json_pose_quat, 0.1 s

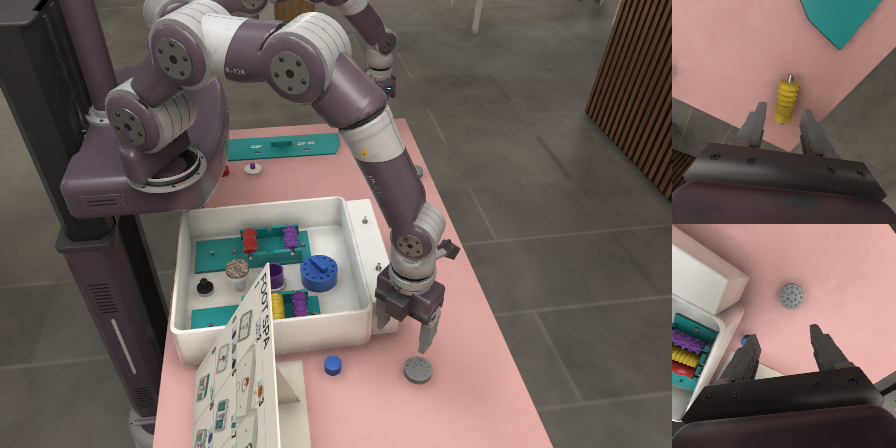R 429 -412 914, 0 0 -100, 71 -71 0, 70. L 540 399 847, 0 1 -100, -40 92 1, 48. Base. Camera 243 -954 1637, 10 75 -66, 99 -13 0
{"right": {"position": [0.429, -0.412, 0.914], "rotation": [0.000, -0.924, -0.383, 0.000], "gripper": 0.070}, "left": {"position": [0.540, 0.399, 0.847], "rotation": [0.002, -0.205, 0.979, 0.003], "gripper": 0.048}, "base": [0.000, 0.000, 0.000]}

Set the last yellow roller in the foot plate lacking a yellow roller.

{"right": {"position": [0.437, -0.410, 0.902]}, "left": {"position": [0.539, 0.399, 0.841], "rotation": [0.003, -0.205, 0.979, 0.003]}}
